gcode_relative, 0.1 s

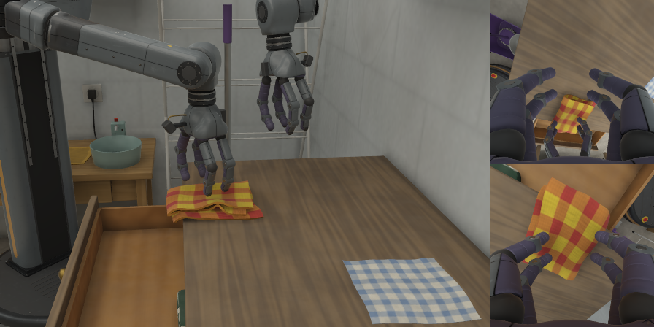R 737 -69 837, 1 1 -100, -96 29 -1, 78, tips 22 -49 175, 22 49 176, -22 45 176, -22 -50 176. L 813 144 932, 17 0 -99, 93 -34 16, 57, tips 22 38 176, 22 -38 176, -22 -38 176, -22 39 176. Camera 1467 -866 1314, -57 73 -38, 79 62 1

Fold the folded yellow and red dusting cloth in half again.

T1 G91 G1 X-4.9 Y-5.8 Z3.8 A1.2 B-1.7 C2.2 S74.2
T1 M100 (thumb) 0.0 1.7 0.6
T1 M100 (index) 0.0 -3.0 0.6
T1 M100 (middle) 0.0 -1.3 0.7
T1 M100 (ring) 0.0 3.1 0.5
T2 G91 G1 X0.0 Y0.1 Z0.0 A0.0 B0.0 C0.0 S58.0
